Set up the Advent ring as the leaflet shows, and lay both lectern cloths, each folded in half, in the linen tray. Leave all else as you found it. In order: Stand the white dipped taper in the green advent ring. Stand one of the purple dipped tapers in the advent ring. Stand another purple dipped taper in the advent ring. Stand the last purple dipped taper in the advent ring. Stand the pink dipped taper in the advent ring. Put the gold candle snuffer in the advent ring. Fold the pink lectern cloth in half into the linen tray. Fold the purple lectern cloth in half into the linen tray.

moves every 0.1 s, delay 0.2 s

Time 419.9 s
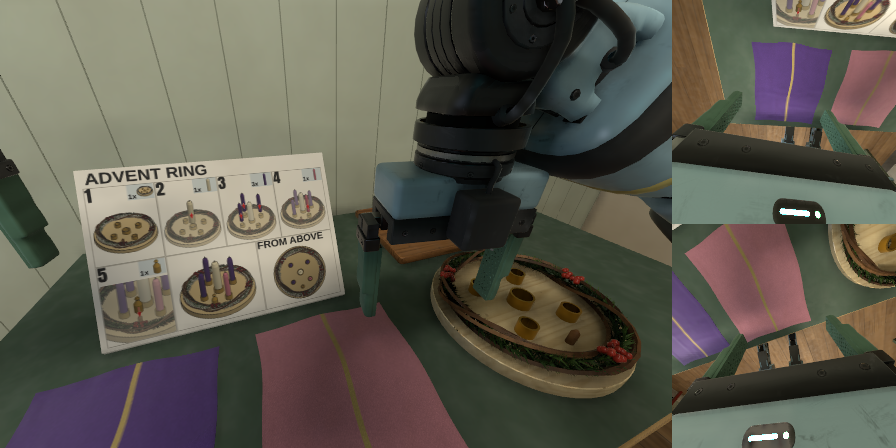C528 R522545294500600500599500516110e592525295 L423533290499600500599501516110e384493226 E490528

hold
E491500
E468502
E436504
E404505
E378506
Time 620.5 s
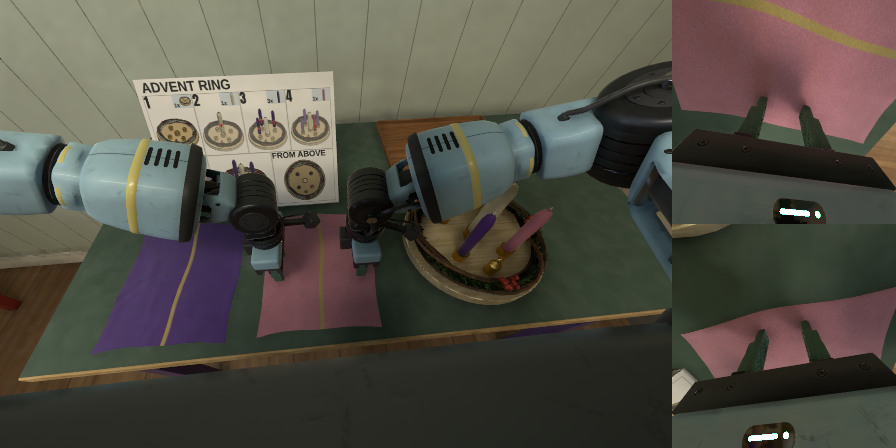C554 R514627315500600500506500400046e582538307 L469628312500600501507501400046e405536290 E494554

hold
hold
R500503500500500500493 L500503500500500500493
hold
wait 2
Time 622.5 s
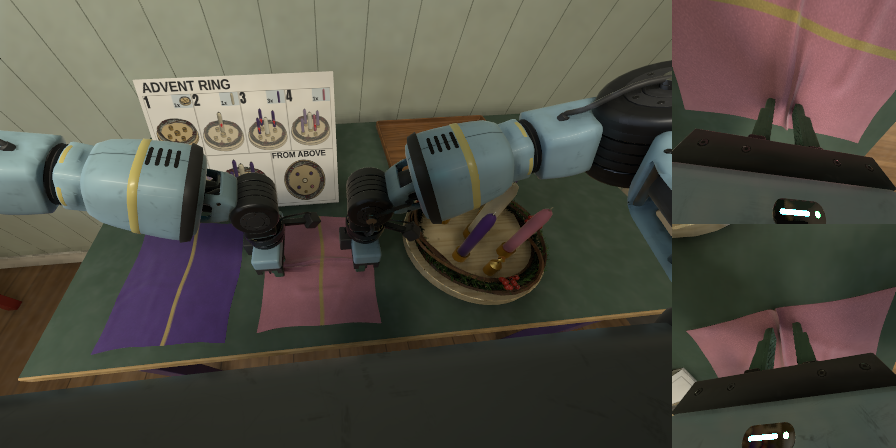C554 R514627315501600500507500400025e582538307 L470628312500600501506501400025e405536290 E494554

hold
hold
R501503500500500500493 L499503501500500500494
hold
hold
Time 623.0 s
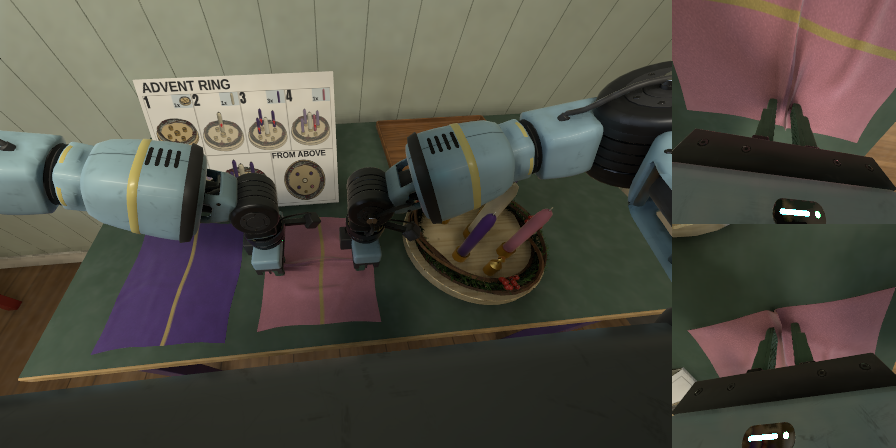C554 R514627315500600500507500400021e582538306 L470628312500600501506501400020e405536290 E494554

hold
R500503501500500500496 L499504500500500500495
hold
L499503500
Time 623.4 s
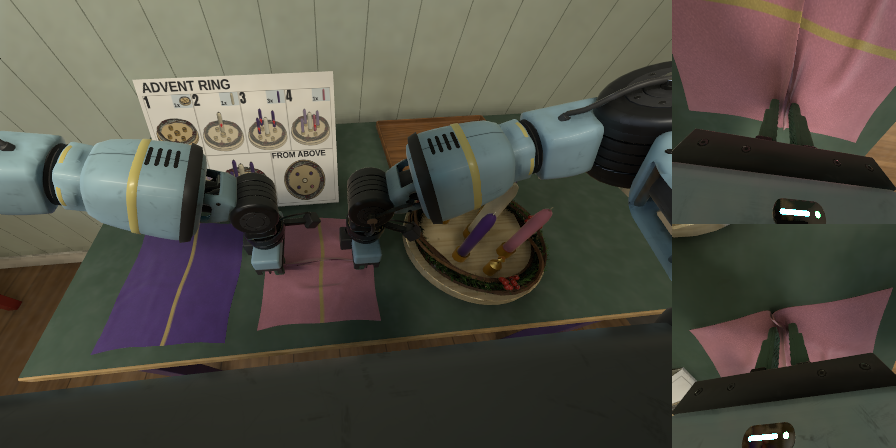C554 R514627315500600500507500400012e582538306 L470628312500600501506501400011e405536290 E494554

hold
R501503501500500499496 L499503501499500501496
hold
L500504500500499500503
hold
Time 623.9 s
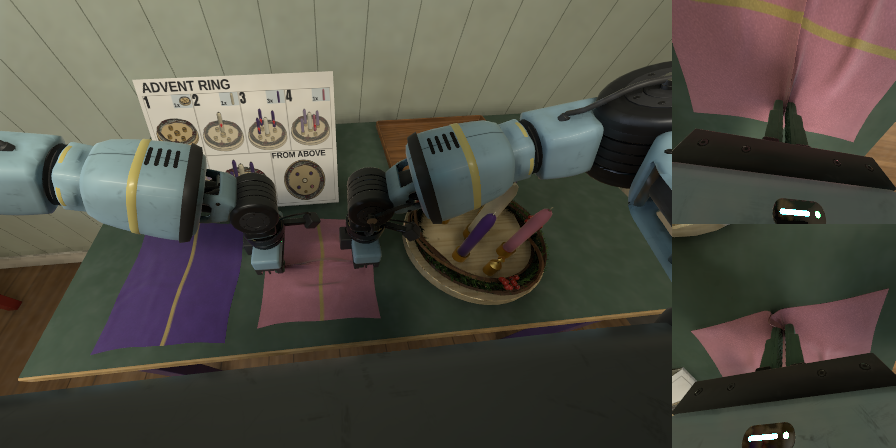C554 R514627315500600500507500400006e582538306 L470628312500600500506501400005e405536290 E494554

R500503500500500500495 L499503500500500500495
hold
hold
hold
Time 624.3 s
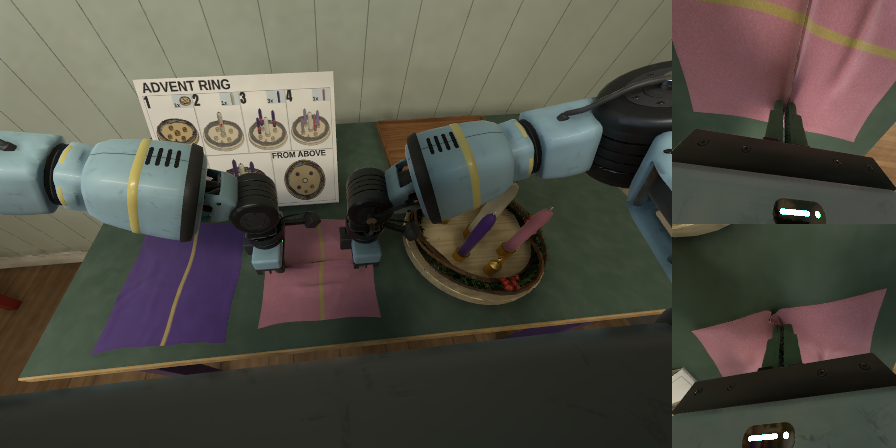C554 R514627315501600500507500400003e582538306 L470628312500600501507501400003e405537290 E494554

hold
hold
L500504500
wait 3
R500498501 L499498500
R500492501 L499492500
R500483501 L500483501
R500477500 L500477500
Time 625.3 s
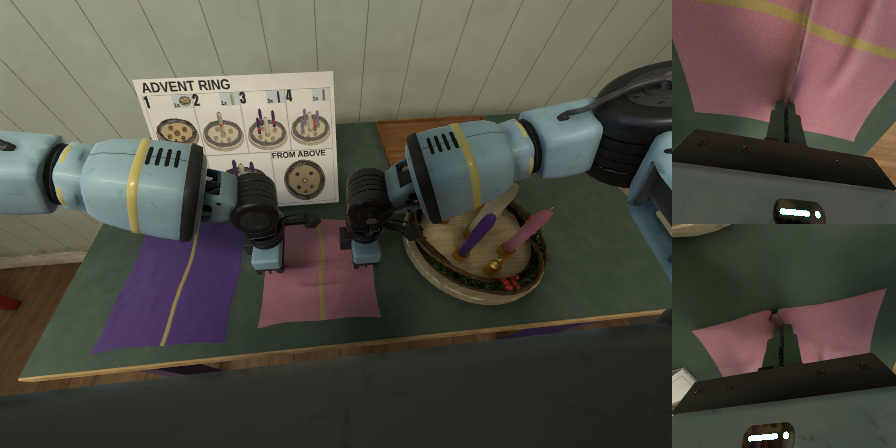C554 R514627315501600500507500400003e582537306 L469628312500600501507501400003e405536290 E494554

R500475500499501500500 L500476500
R500476500 L500476500
R500476501 L500475500499500500500e497484496
R500476500 L500475500e498483496
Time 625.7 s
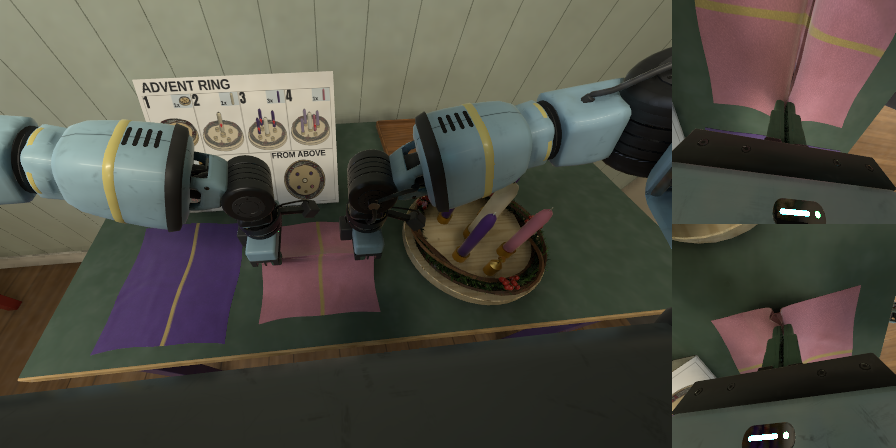C554 R514618315500600500506500400003e584533306 L469619312500600501507501400003e403532288 E494554

R500475500500499500500 L500475500
R500476500 L500476499
R500475501 L500476499500499500500
R500476500 L500476499
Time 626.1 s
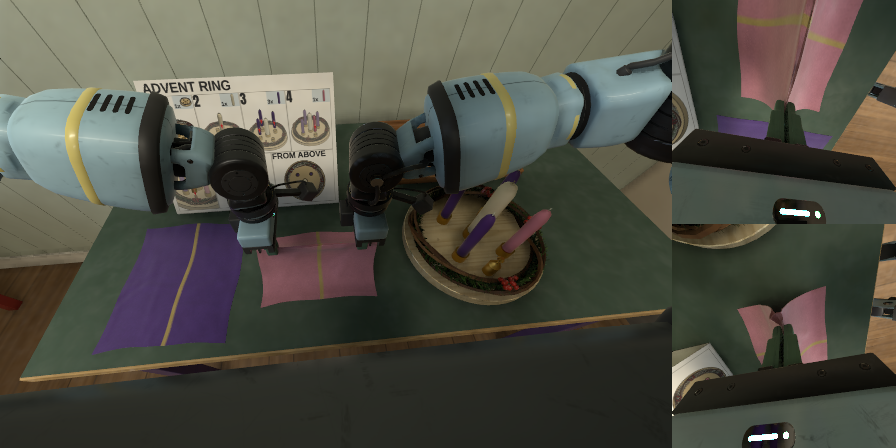C554 R514608316500600499506499400003e586527304 L469608312500600500507500400003e402526287 E494554

R500476500 L500475500
R500476501500499500500e501485496 L500476500e499486495
R500475501 L500476499500499500500e500485495
R500475501 L500476499e499487495
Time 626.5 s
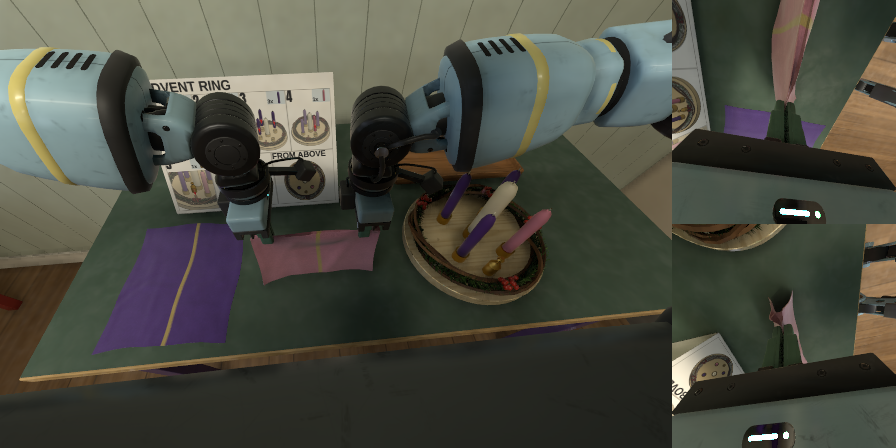C554 R514597316500600499507499400003e587522303 L469597312500600500508500400003e400520285 E494554

R500475501 L500475500e499488495
R500477501 L500477501
R500482500500499500500 L500481500
R500487500 L500486500500499500500
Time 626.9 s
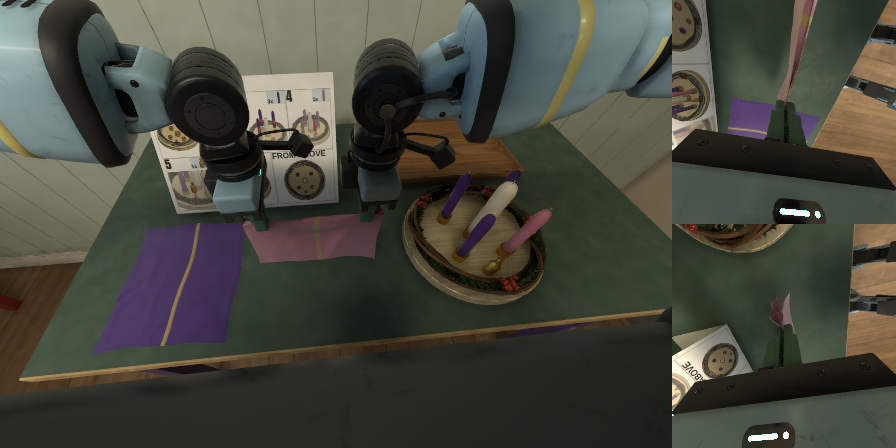C554 R514585316500600499508499400003e588515301 L469586312500600500509500400003e400514282 E494554

R500493500 L500494500
hold
L500500500
hold
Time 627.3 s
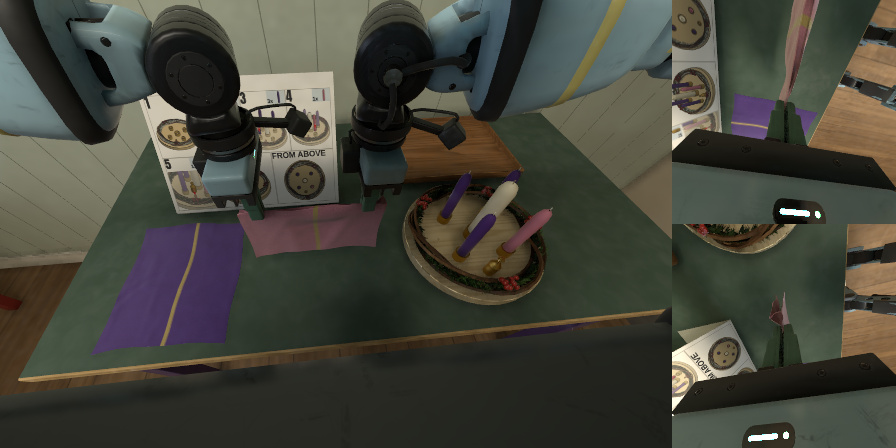C554 R514579316500600499508499400003e589513300 L470579311500600500509500400003e400511281 E494554

hold
hold
hold
hold
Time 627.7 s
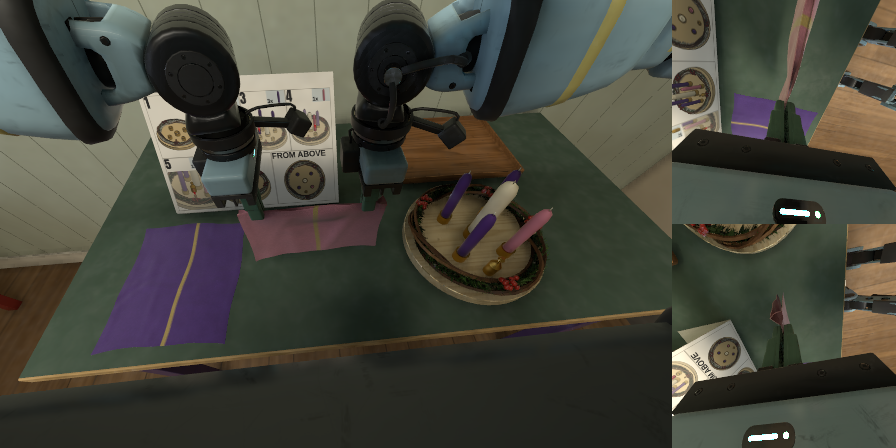C554 R514579316500600499508499400003e589513300 L470579311500600500509500400003e400511281 E494554

hold
hold
hold
hold
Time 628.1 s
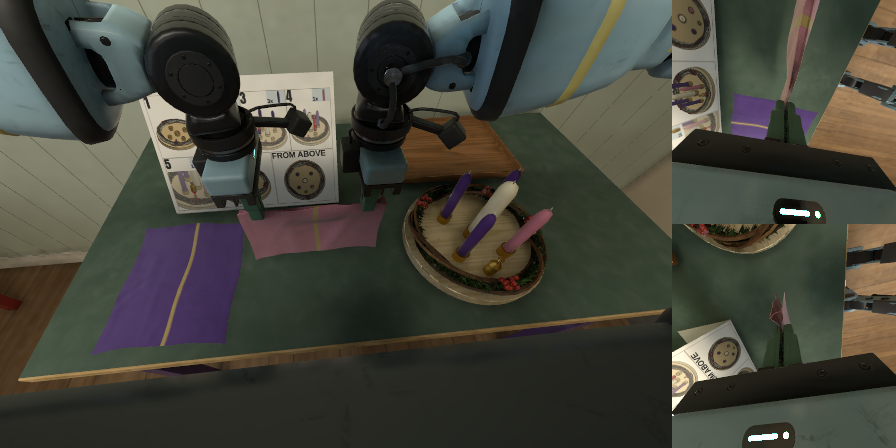C554 R514579316500600499508499400003e589513300 L470579311500600500509500400003e400511281 E494554

hold
hold
R500493501502500500500 L500493502502500500500
R500484503504500500500 L500484503504500501500
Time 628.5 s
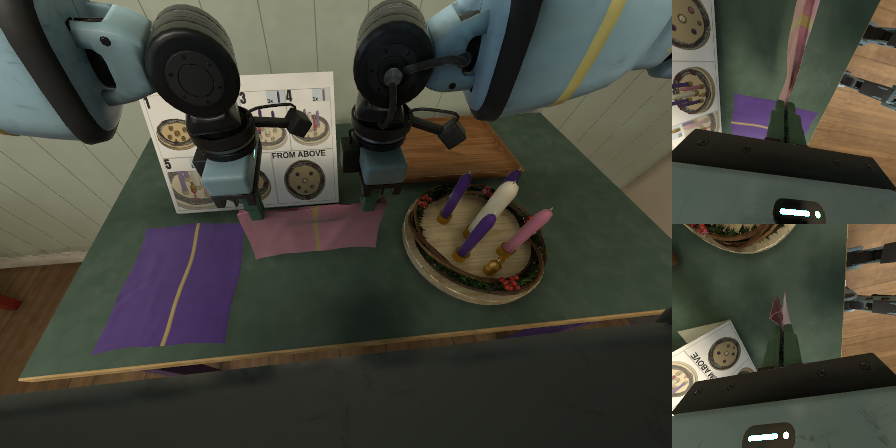C554 R514579316500600499508499400003e589513300 L470579311500600500509500400003e400511281 E494554

R500475504507500500500 L500474504507500501500
R500469505508500501500 L500468504508500501500e500480489
R499466505509500501500e502480490 L499465505509500501500e500478488
R499466505509500500500e501479489 L499466506509500501500e500481489
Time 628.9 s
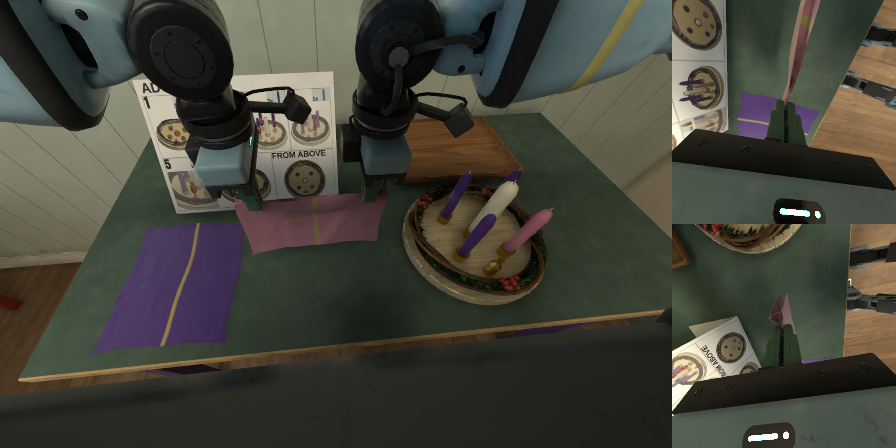C554 R514572317500600505508505401003e589509298 L470573313499600506509506401003e400508279 E494554

R498464505509500500500e501480489 L500465507509500501500
R499467505509500501500e501484490 L500467506509500501500
R499465506510500501500e501483489 L500465506510500501500e500488491
R499466506509500501500e500484489 L500467505509500501500e499496496
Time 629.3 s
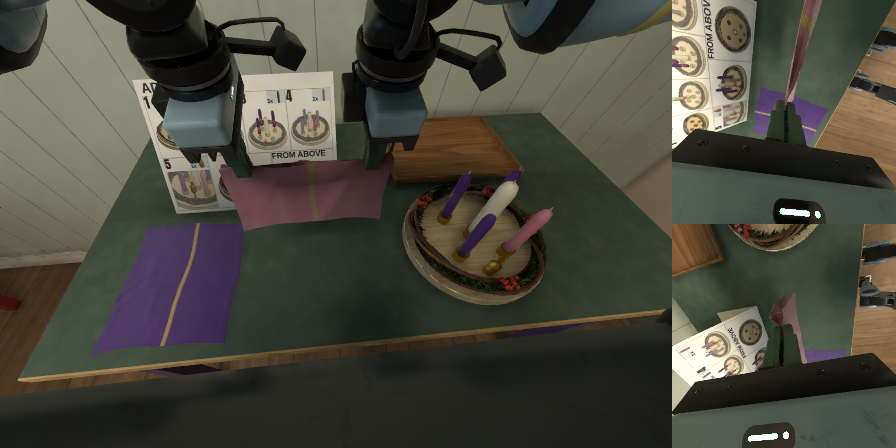C554 R514557319499598519508519402003e590501293 L469557315498598520509520402003e400499274 E494554

R499473505507500500500e500489492 L500473504507500501500e500498498
R499481504505500500500e501496497 L500481503505500501500e501495497
R500490502503500500500e501501501 L500490502503500501500
Re501501501
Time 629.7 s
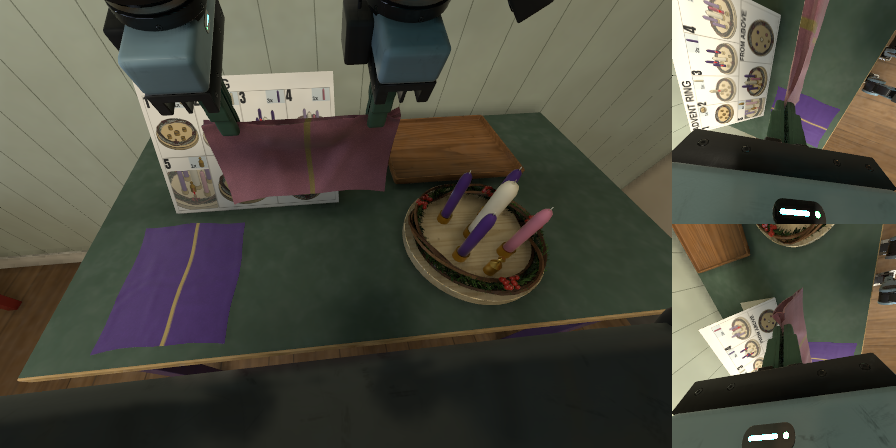C554 R513542322498595532508532405003e590494289 L469543317497595532509533406003e399496272 E494554

hold
hold
hold
B500499500
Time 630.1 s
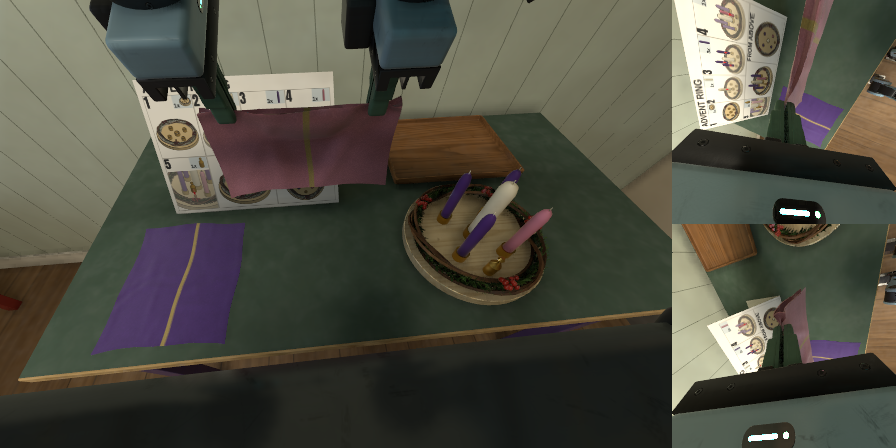C554 R513540322498594534508534406003e590494289 L469541318496594535508535407003e400495271 E494554

B501497500
B502495500
B503492500
B504489500
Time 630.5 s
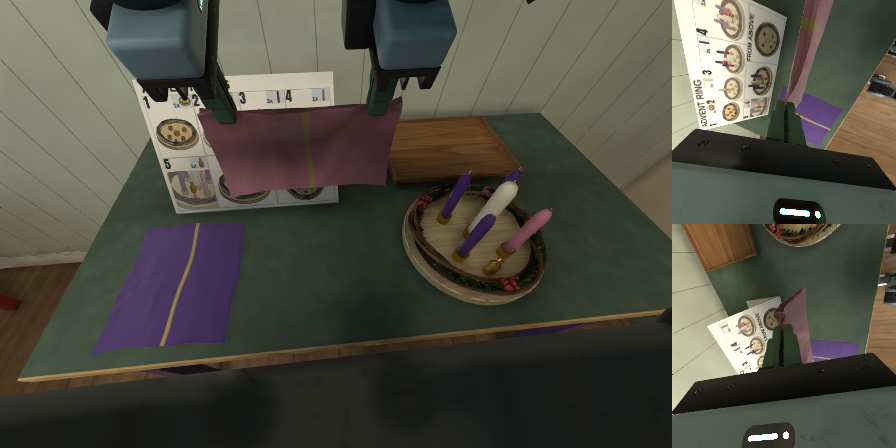C554 R513540322498594534508534406003e590494289 L469541318496594535508535407003e400495271 E494554

B505486500
B506483500
B506480500
B507478500
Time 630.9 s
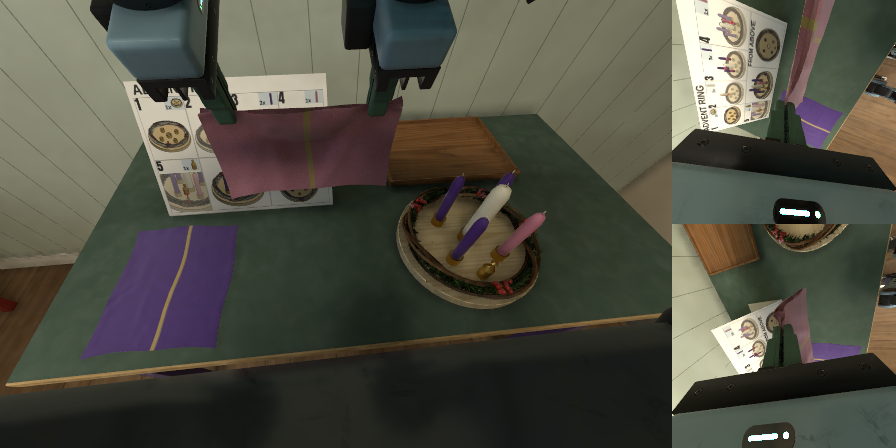C554 R513540322498594534508534406003e590494289 L469541318496594535508535407003e400495271 E494554

B508476500
B509474501
B510471501
B511469500
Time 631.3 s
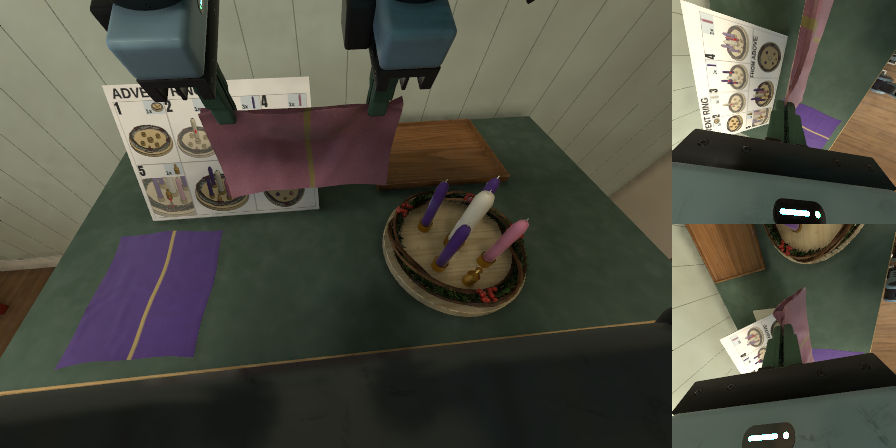C554 R513540322498594534508534406003e590494289 L469541318496594535508535407003e400495271 E494554

B511468500
B511466500
B511465500
B512464500
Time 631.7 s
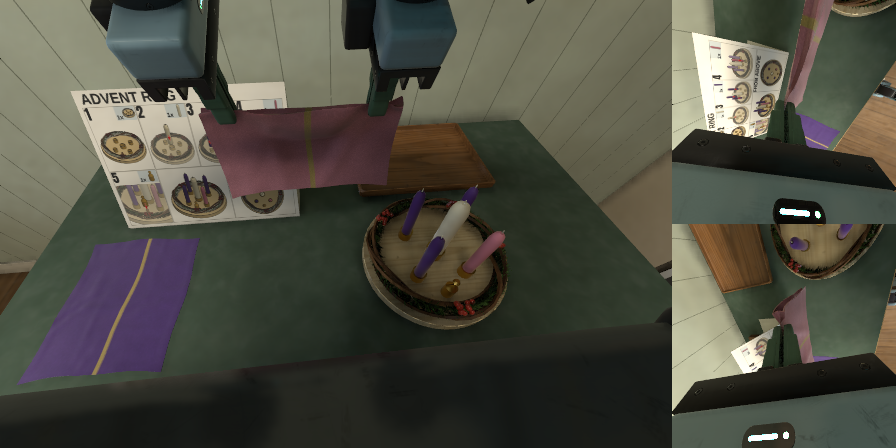C554 R513540322498594534508534406003e590494289 L469541318496594535508535407003e400495271 E494554

B513463501
B513462501
B513461500
B513461500
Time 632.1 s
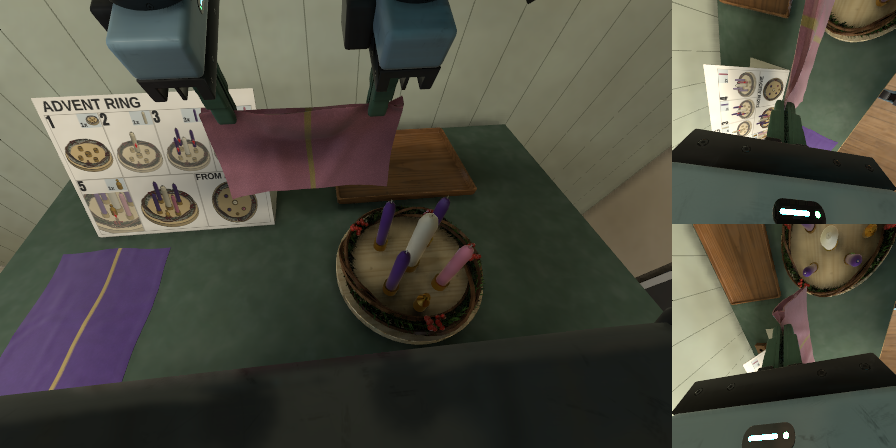C554 R513540322498594534508534406003e590494289 L469541318496594535508535407003e400495271 E494554

B513461500
B513461500
B513462500
B513463501
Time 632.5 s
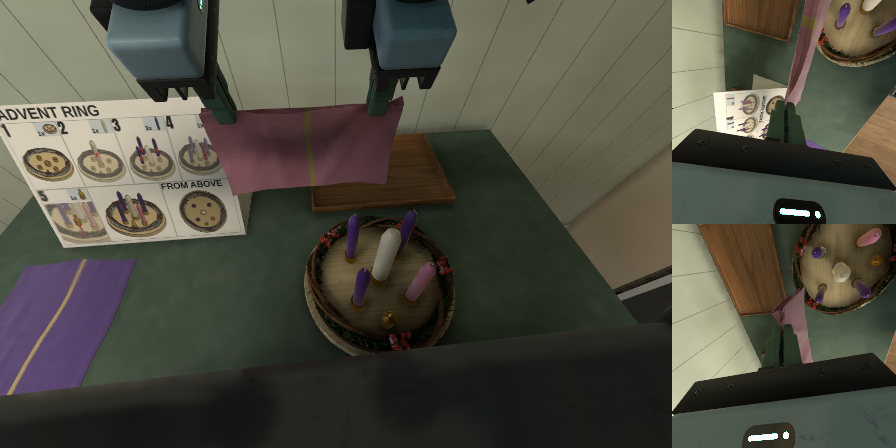C554 R513540322498594534508534406003e590494289 L469541318496594535508535407003e400495271 E494554

B513463501
B512464500
B511466500
B511467500
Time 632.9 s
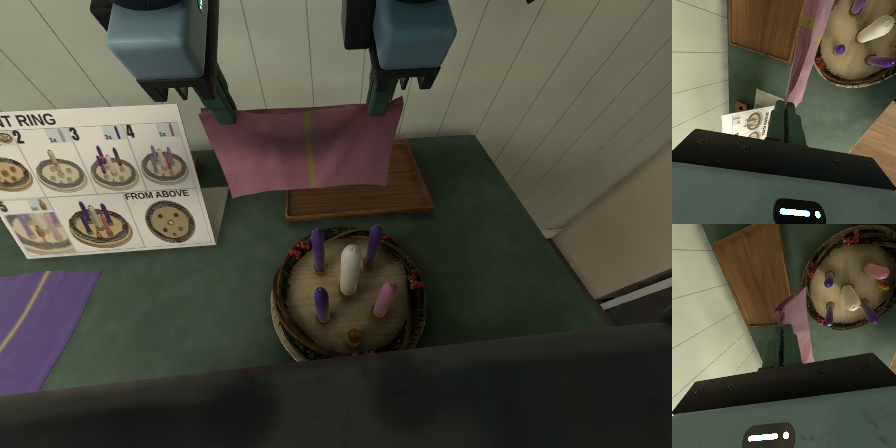C554 R513540322498594534508534406003e590494289 L469541318496594535508535407003e400495271 E494554

B511469500
B510471500
B509472501
B508474501
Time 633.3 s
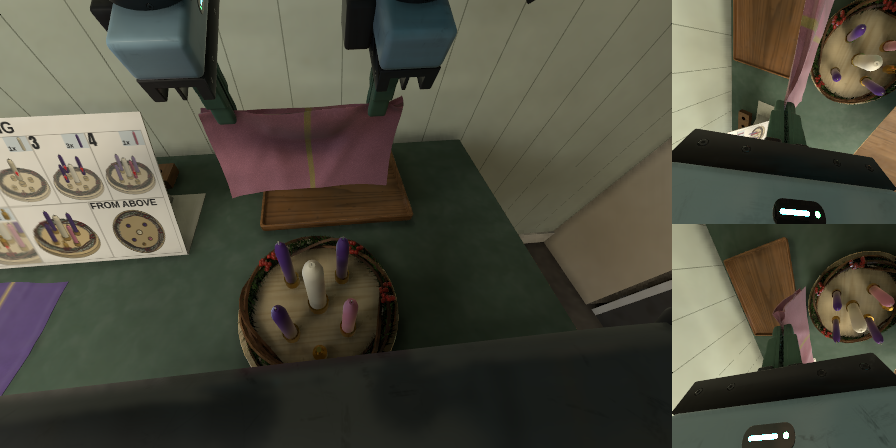C554 R513540322498594534508534406003e590494289 L469541318496594535508535407003e400495271 E494554

B508477500
B507480500
B506482500
B505485500
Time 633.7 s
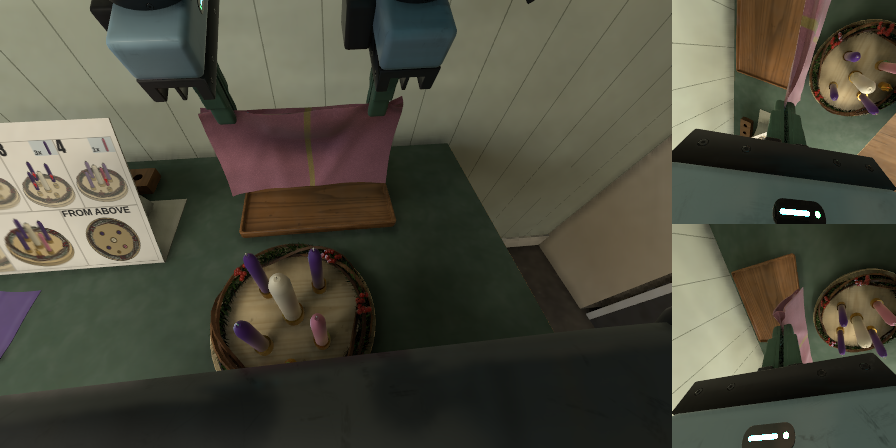C554 R513540322498594534508534406003e590494289 L469541318496594535508535407003e399495271 E494554

B504488500
B503490500
B503493500
B502496500
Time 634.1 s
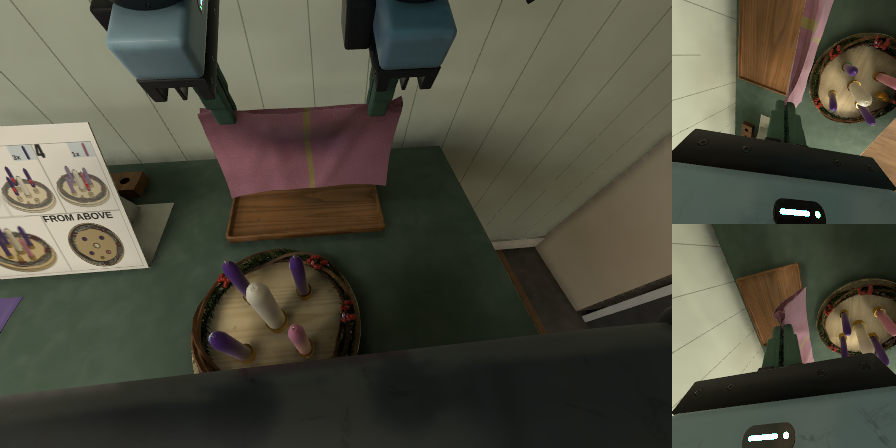C554 R513540322498594534508534406003e590494289 L469541318496594535508535407003e399495271 E494554

hold
hold
hold
hold
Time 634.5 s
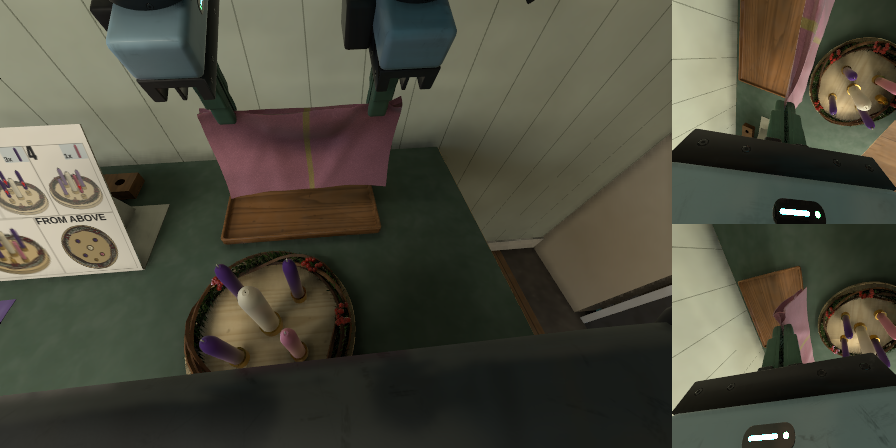C554 R513540322498594534508534406003e590494289 L469541318496594535508535407003e400495271 E494554

hold
hold
hold
hold
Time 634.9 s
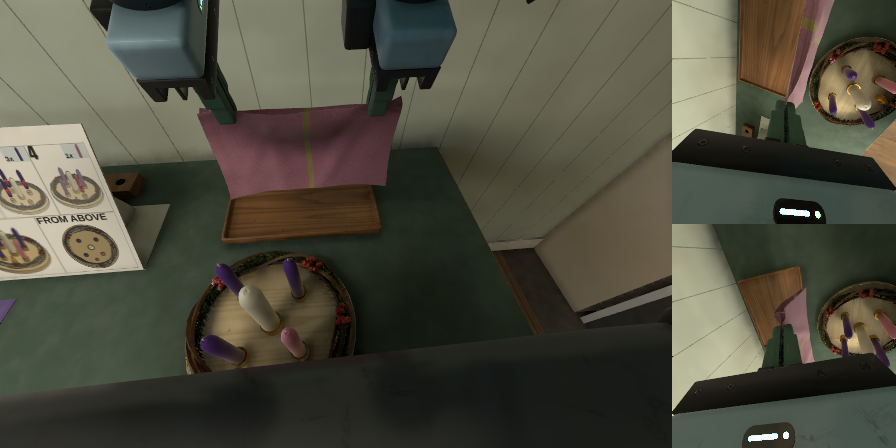C554 R513540322498594534508534406003e590494289 L469541318496594535508535407003e400495271 E494554

hold
hold
R500503507501500500500 L500503507501500500500
R500506514502500500500 L500506514502500500500
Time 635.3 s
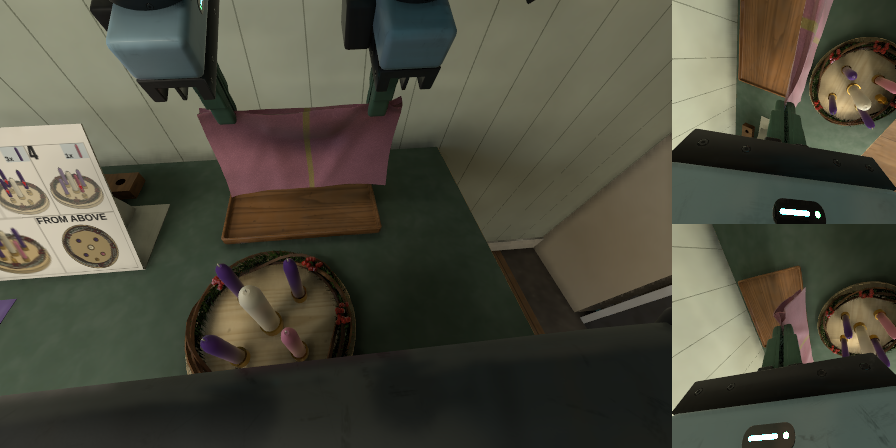C554 R513540322498594534508534406003e590494289 L469541318496594535508535407003e400495271 E494554

R500510522503500501500 L499510522503500500500
R499512529504500501500 L499512529504500500500
R500513531505500500500 L499514531505501500500
R499513531505500500500 L499514532505501501500e506507509
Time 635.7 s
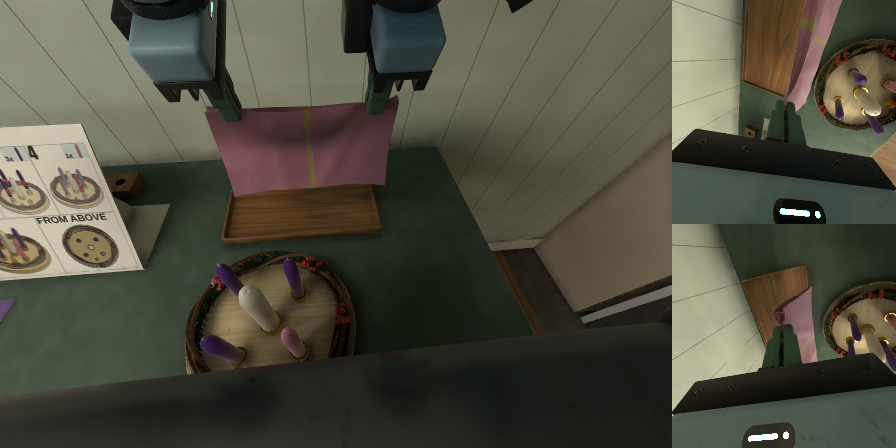C554 R513543328497593536508536407003e590497291 L469543324496593537508537408003e401497273 E494554

R499513531505500501500 L499513531505500501500e508506509
R499513531505500501500 L500513531505500500500e507509509
R500513531505500501500 L500514531505500500500e507511510
R500513531505500501500 L500513530505500500500e508510510
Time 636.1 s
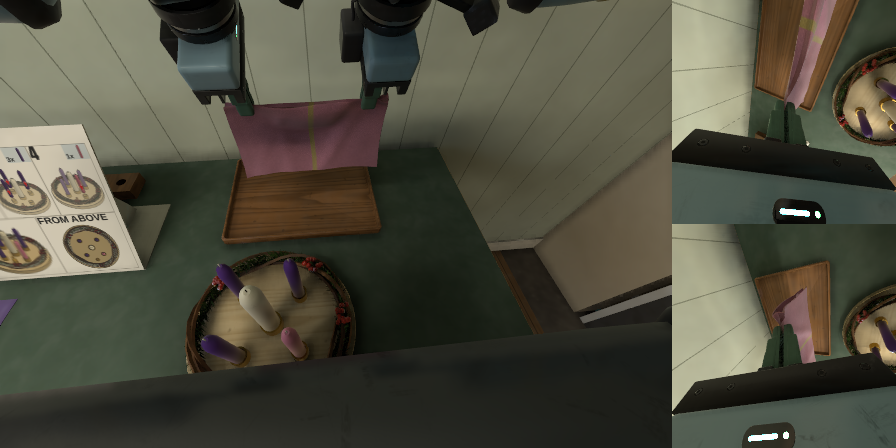C554 R513549342497591542508543410003e588502295 L469550338495590543508543410003e403501278 E494554

R499512531505500501500 L500512530505501500500e508510509
R499514530504500500500 L499515530505501500500e508512510
R499514530504500500500 L499515530505500500500
R499515529505500501500 L499515529504500500500
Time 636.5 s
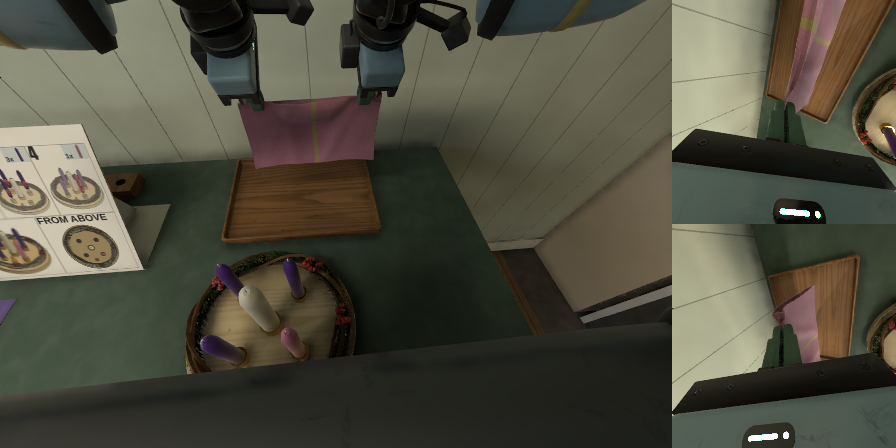C554 R513554355496587548507549413003e586506298 L469555351496587549507549413003e407505282 E494554

R499520527504500501500 L499519527504500501500
R498520527504500501500 L499519527504500501500
R497519527504500500500 L498520526504500500500
R497519526504500500500e487511506 L498520526504500500500e509514508
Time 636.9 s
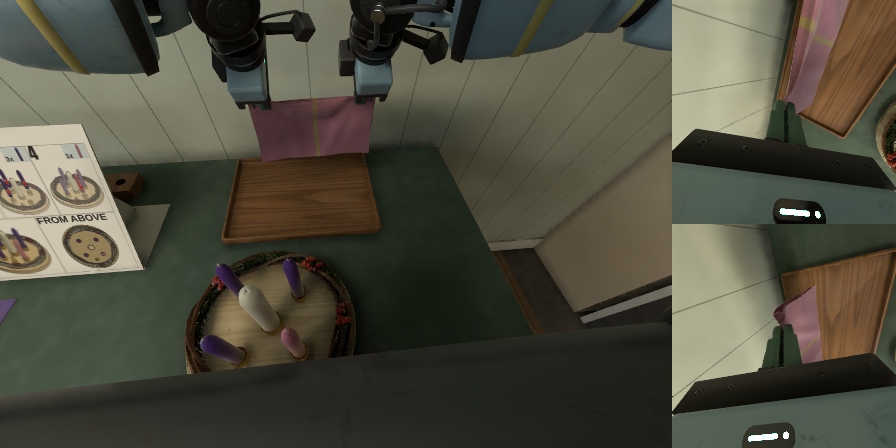C554 R513562368496584553507553416003e582512301 L469563364495584554507554416003e411512286 E494554

R498519526504500500500 L498520526504500500500e512512508
R499520526504500501500 L498519526504500500500
R499520526503500501500 L499520526504500500500
R498520526503500500500 L499520527504500500500
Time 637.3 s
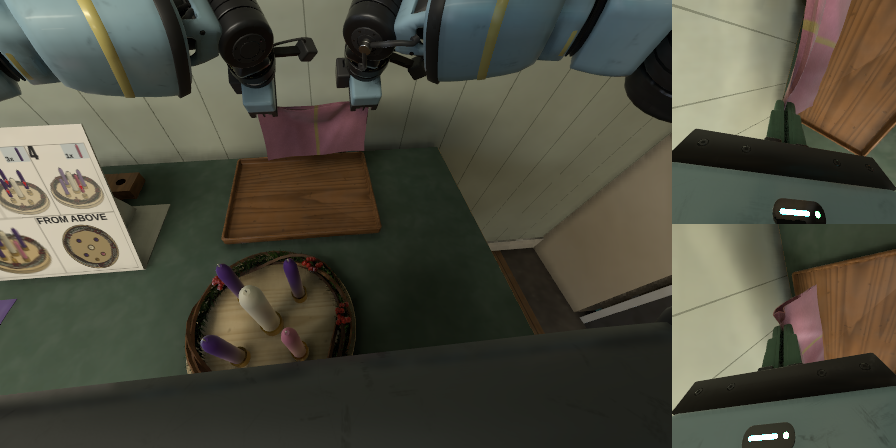C554 R512570380496581558507558419003e577518304 L468572376495581559506559419003e416518290 E494554

R498520525504500500500 L498520527504500500500
R498521524504500501500 L498521525503500501500
R499523521503500501500 L498523520503500500500
R499525516502500500500 L499524516
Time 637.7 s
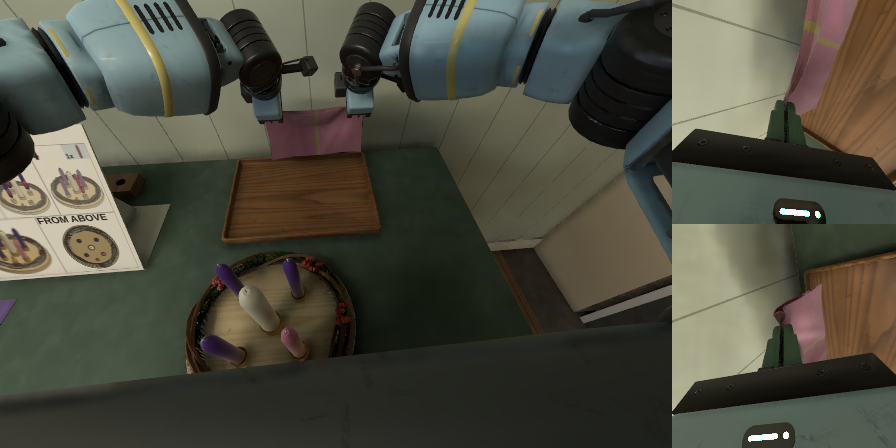C554 R511580392495579561506562422003e571526307 L467581388495578563506563422003e422527294 E494554

R499523510 L499522510
R499517505501500500500 L500517505
R500509502 L500509502
hold
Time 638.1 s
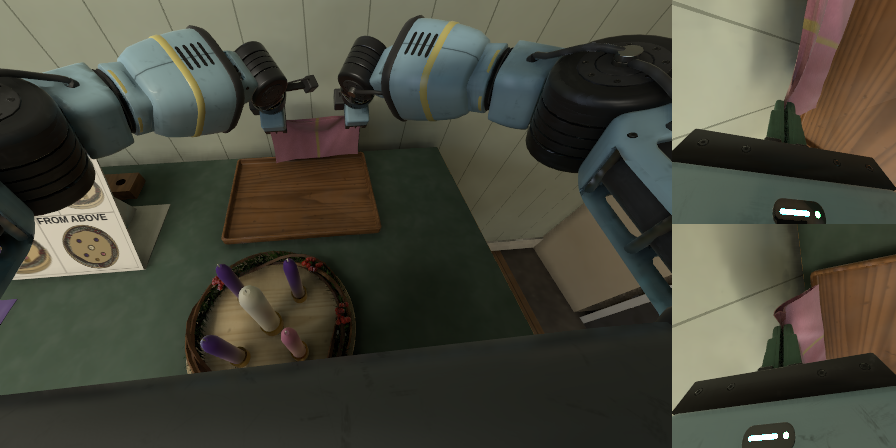C554 R511590399495577564506564423003e565534308 L467591395495576564506565424003e428536296 E494554

hold
hold
hold
hold
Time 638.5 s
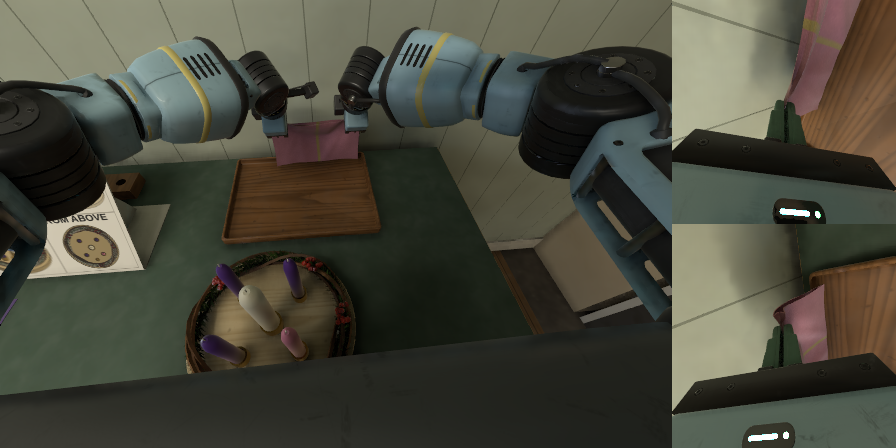C554 R511592400495577564506564424003e564536308 L467593396495576565506565424003e429537296 E494554

hold
hold
hold
hold
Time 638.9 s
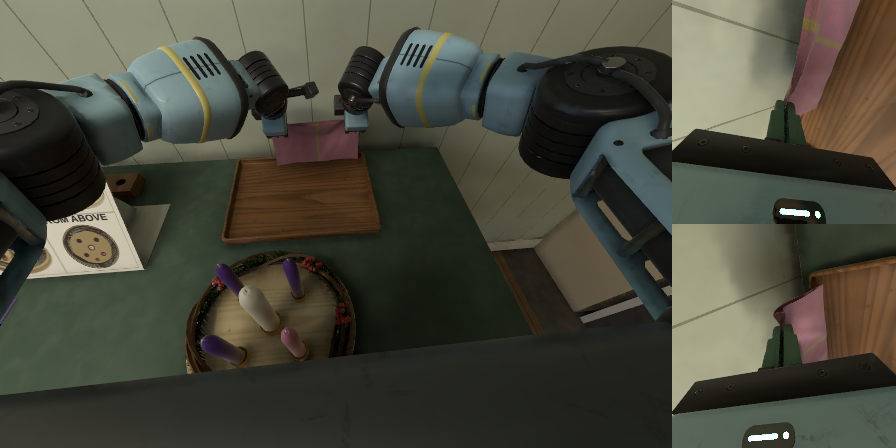C554 R511592400495577564506564424003e565536308 L467593396495576565506565424003e429537296 E494554

hold
hold
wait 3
R499502500 L499502500
R498505499 L498505499
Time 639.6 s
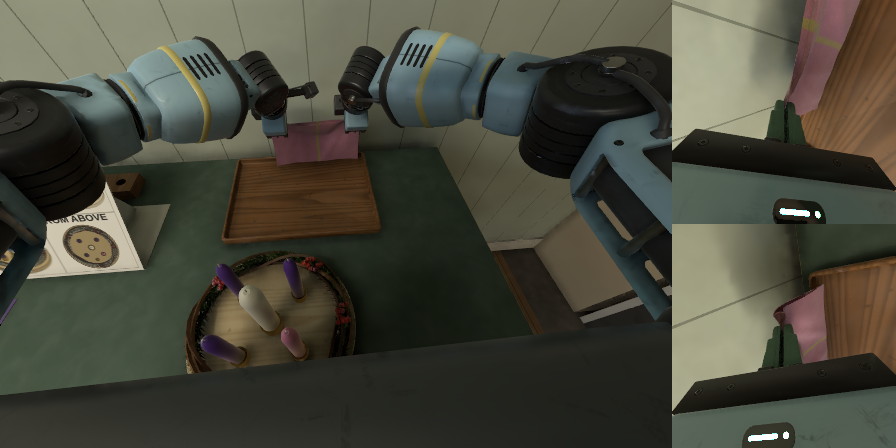C554 R511592400495577564506564424003e565536308 L467593396495576565506565424003e429537296 E494554

R498508498 L498508497
R498510496 L499510496e498499500
R499510494499500500500 L500510495499500500500e498499500
R501509493 L501509493
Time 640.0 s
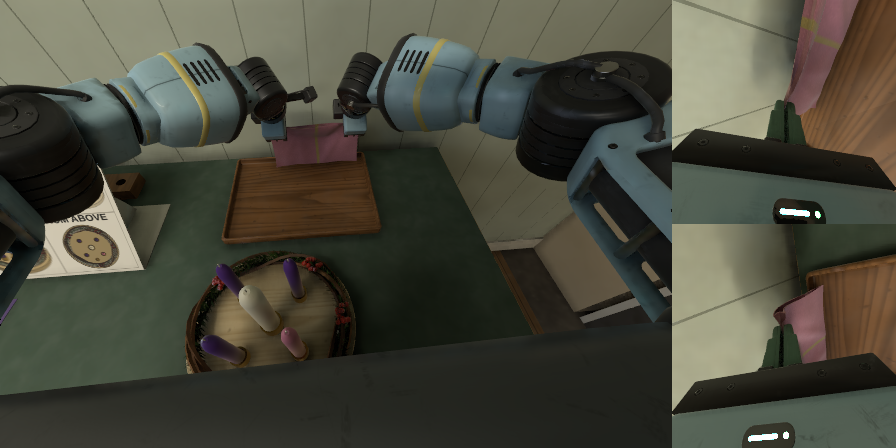C554 R510595399495577564506564424003e564537308 L466596395495576565506565424003e428538296 E494554

R501508492499500500500 L501509492499500500500
R500507492499500500500 L501506492499500500500
R501509491 L500508491
R501508491499500500500 L500508491499500500500
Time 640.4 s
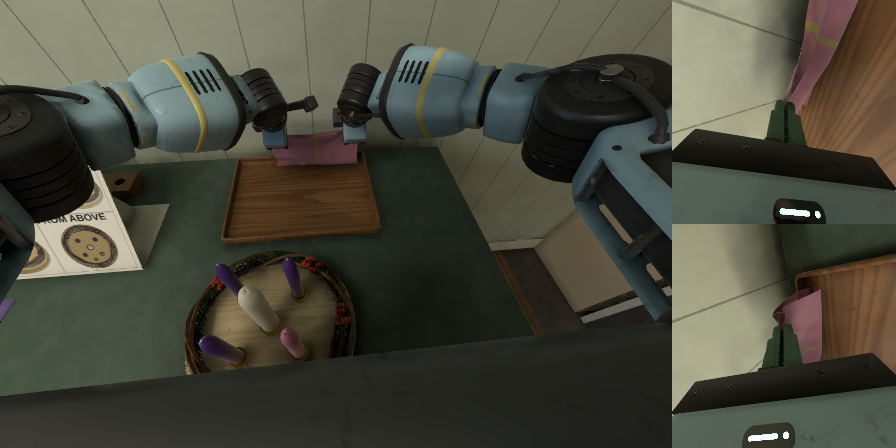C554 R510598395495578563506563423003e566537308 L466599392495577564506564423003e426537296 E494554

R501507491 L501508491
R500508491499500500500 L501508491
R501508491 L501508491
R501508491e503498500 L500508492499500500500
